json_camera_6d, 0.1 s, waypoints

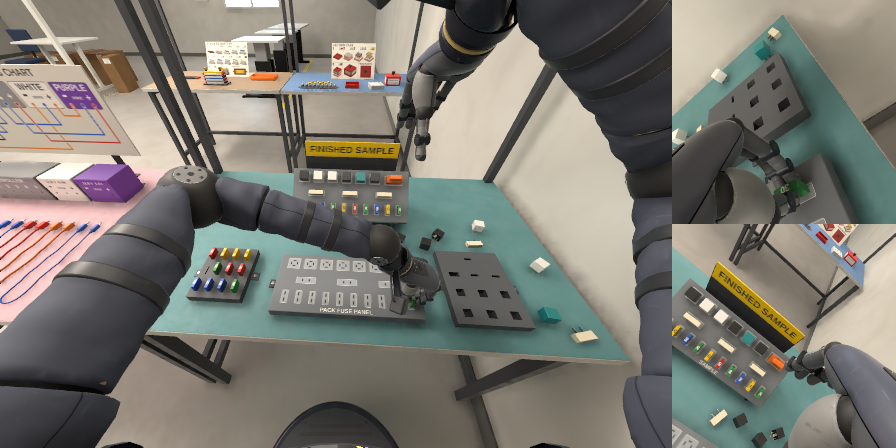R 124 -145 367, 0 71 71, 0 -71 71, 96, tips 15 -12 123, 21 106 124, 4 106 125, -13 107 122, -28 104 102. L 185 179 536, 1 68 73, -100 2 -1, 0, tips 14 -39 124, 22 -55 125, 8 -55 124, -10 -43 56, -22 -42 51. Base. Head 0 45. Camera 556, 0 -71 -71
{"right": {"position": [0.124, -0.145, 0.367], "rotation": [-1.000, -0.001, 0.001, 0.002, -0.707, 0.707], "gripper": 0.096, "thumb": [0.015, -0.012, 0.123], "index": [0.021, 0.106, 0.124], "middle": [0.004, 0.106, 0.125], "ring": [-0.013, 0.107, 0.122], "little": [-0.028, 0.104, 0.102]}, "left": {"position": [0.185, 0.179, 0.536], "rotation": [0.020, 0.731, -0.682, -1.000, 0.021, -0.007], "gripper": 0.000, "thumb": [0.014, -0.039, 0.124], "index": [0.022, -0.055, 0.125], "middle": [0.008, -0.055, 0.124], "ring": [-0.010, -0.043, 0.056], "little": [-0.022, -0.042, 0.051]}, "base": [0.000, 0.000, 0.000], "head": [0.002, 0.786]}

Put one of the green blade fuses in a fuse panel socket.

{"right": {"position": [0.125, -0.146, 0.368], "rotation": [-1.000, -0.001, 0.001, 0.001, -0.707, 0.708], "gripper": 0.096, "thumb": [0.015, -0.012, 0.123], "index": [0.021, 0.106, 0.124], "middle": [0.004, 0.106, 0.125], "ring": [-0.013, 0.107, 0.122], "little": [-0.028, 0.104, 0.102]}, "left": {"position": [0.184, 0.186, 0.543], "rotation": [0.018, 0.730, -0.683, -1.000, 0.014, -0.012], "gripper": 0.000, "thumb": [0.018, -0.066, 0.111], "index": [0.020, -0.041, 0.119], "middle": [0.005, -0.040, 0.115], "ring": [-0.010, -0.043, 0.056], "little": [-0.021, -0.041, 0.051]}, "base": [0.000, 0.000, 0.000], "head": [-0.002, 0.786]}
